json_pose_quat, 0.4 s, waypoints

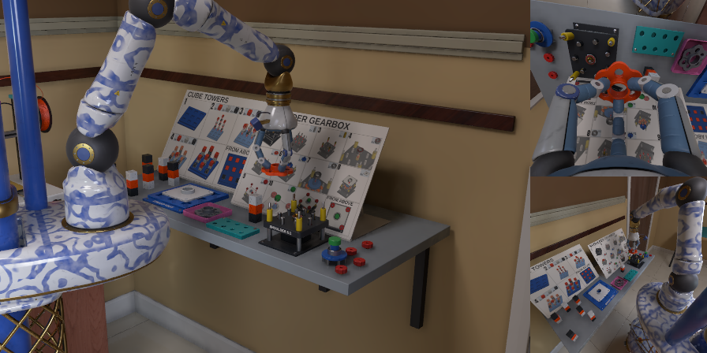R 492 -41 185, 0 0 -100, 0 100 0, 29, tips 0 -22 146, 20 12 146, -19 11 145. Base. Camera -137 -1352 583, 40 87 -28, 91 -41 0
{"arm": {"position": [0.492, -0.041, 0.185], "rotation": [0.002, -0.001, -1.000, -0.001], "gripper": 0.029, "thumb": [0.000, -0.022, 0.146], "index": [0.020, 0.012, 0.146], "middle": [-0.019, 0.011, 0.145]}, "base": [0.000, 0.000, 0.000]}

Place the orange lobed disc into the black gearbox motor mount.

{"arm": {"position": [0.516, -0.106, 0.144], "rotation": [-0.002, -0.056, -0.998, 0.003], "gripper": 0.014, "thumb": [0.000, -0.014, 0.142], "index": [0.009, 0.006, 0.141], "middle": [-0.008, 0.005, 0.140]}}
